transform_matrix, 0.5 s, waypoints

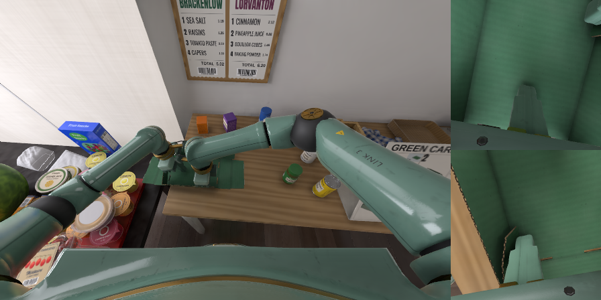R 373 75 26, 0 0 -100, 100 -6 0, 0. L 435 182 16, -1 -28 -96, -100 6 -1, 0. Base. Head 0 54. Camera 122 0 589, 58 0 -81, 0 -100 0
right matrix: 0.060 0.998 0.004 0.373 0.998 -0.060 -0.004 0.075 -0.004 0.005 -1.000 0.026; gripper: 0.000
left matrix: -0.058 -0.998 -0.010 0.435 -0.959 0.058 -0.277 0.182 0.277 -0.007 -0.961 0.016; gripper: 0.000
base: 0.000 0.000 0.000
head: -0.001 0.948

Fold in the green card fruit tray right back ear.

right matrix: 0.060 0.998 0.003 0.394 0.998 -0.060 -0.003 0.043 -0.003 0.003 -1.000 0.024
left matrix: -0.055 -0.998 -0.015 0.434 -0.960 0.057 -0.273 0.182 0.274 -0.001 -0.962 0.007
